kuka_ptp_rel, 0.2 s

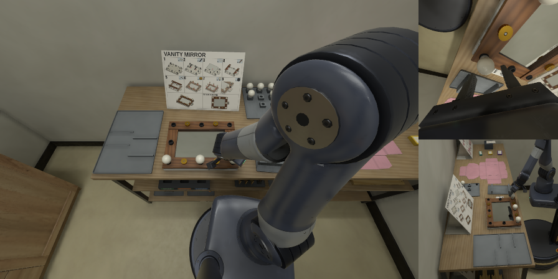R joints -41 22 128 -48 31 113, 328 122 899, 36 -19 -91, 49 87 1, 57. Torso joints 504. Base. Camera 8 168 1515, 52 10 -85, 20 -98 0

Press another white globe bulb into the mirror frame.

PTP_REL {A1 6.84, A2 -2.19, A3 -3.20, A4 3.94, A5 0.19, A6 -13.03}
